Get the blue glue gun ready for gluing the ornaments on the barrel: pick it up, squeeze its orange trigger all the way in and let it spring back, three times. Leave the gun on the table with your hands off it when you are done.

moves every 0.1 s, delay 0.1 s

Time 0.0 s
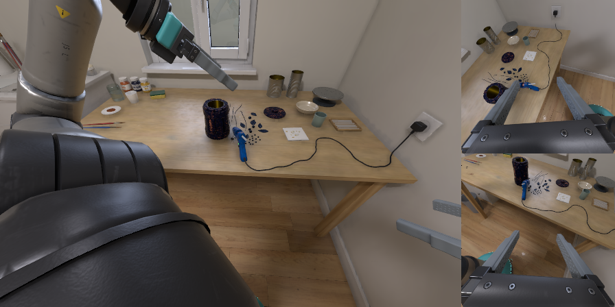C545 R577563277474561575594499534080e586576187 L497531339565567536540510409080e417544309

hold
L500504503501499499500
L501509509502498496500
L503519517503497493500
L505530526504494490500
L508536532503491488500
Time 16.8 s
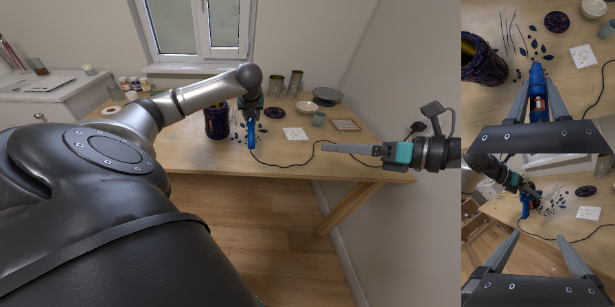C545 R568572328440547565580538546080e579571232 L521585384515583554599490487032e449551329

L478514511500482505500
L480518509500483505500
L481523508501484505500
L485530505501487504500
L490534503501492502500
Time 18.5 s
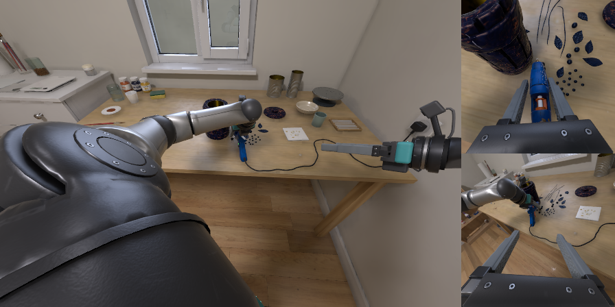C545 R568572328440547565580538546080e579571232 L507608390486582556597500524046e454560327

hold
hold
L501497498500500500506
L502493495
L503484490500500500510
L504474484
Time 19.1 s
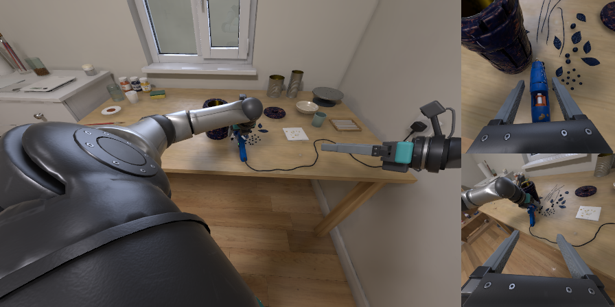C545 R568572328440547565580538546080e579571232 L508606389486581556597500524062e454560327

L505466480499500500505
L506462478e500481508
L506461479500500500512e500475510
L505463481e502476509
L504471484e504483506
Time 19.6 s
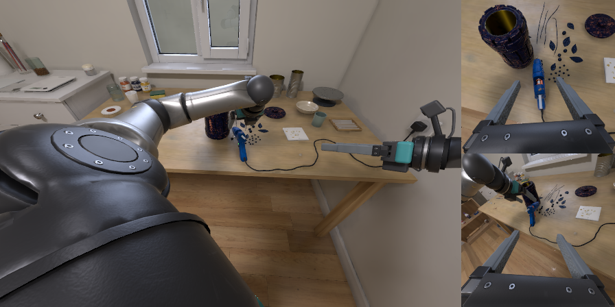C545 R568572328440547565580538546080e579570232 L511586378487581557597499523080e453551330

L502480490e504488504
L501489495499499500500e502494502
Le502498501
hold
hold
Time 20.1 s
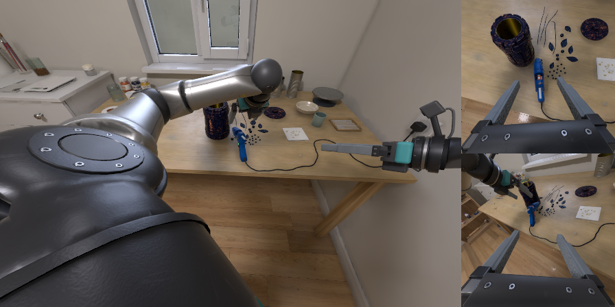C545 R568572328440547565580538546080e579571232 L512579374486582556597500524080e454546332

hold
hold
hold
hold
hold
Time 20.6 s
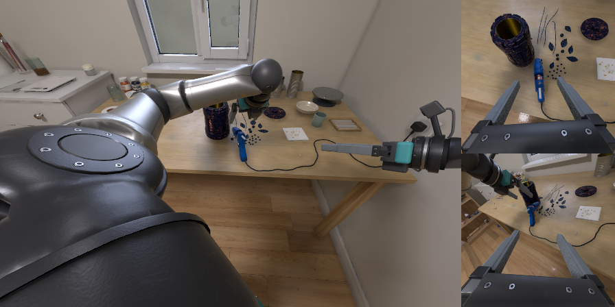C545 R568572328440547565580538546080e579571232 L512579374486582556597500524080e454546332

hold
hold
hold
hold
hold
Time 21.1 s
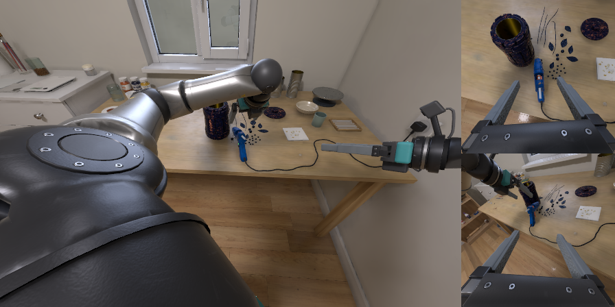C545 R568572328440547565580538546080e579571232 L512579374486582556597500524080e454546332

done
